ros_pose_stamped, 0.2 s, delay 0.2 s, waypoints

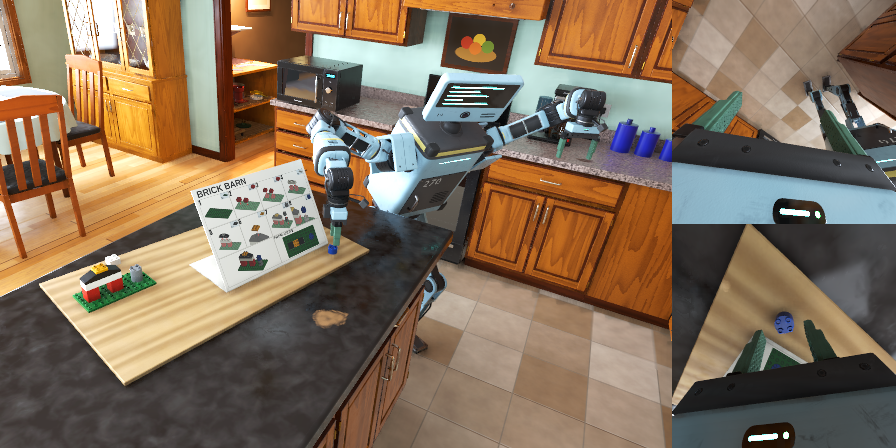R 306 -646 71, 0 0 -100, 92 -39 0, 54. L 470 302 293, 0 0 -100, -47 -88 0, 110. Base. Camera 1429 -1391 831, -74 49 -47, 52 85 7
right_pose: {position: {x: 0.3059, y: -0.6459, z: 0.0707}, orientation: {x: -0.835, y: -0.551, z: 0.002, w: 0.001}}
right_gripper: {position: 0.0543}
left_pose: {position: {x: 0.4704, y: 0.3023, z: 0.2930}, orientation: {x: 0.970, y: -0.242, z: -0.001, w: 0.002}}
left_gripper: {position: 0.1100}
base: {forward: 0.0000, left: 0.0000, turn_left: 0.000}

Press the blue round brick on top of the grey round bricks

right_pose: {position: {x: 0.3045, y: -0.6462, z: 0.0575}, orientation: {x: -0.835, y: -0.550, z: 0.002, w: 0.001}}
left_pose: {position: {x: 0.4707, y: 0.3022, z: 0.2932}, orientation: {x: 0.970, y: -0.242, z: 0.001, w: -0.001}}
base: {forward: 0.0003, left: 0.0000, turn_left: 0.000}
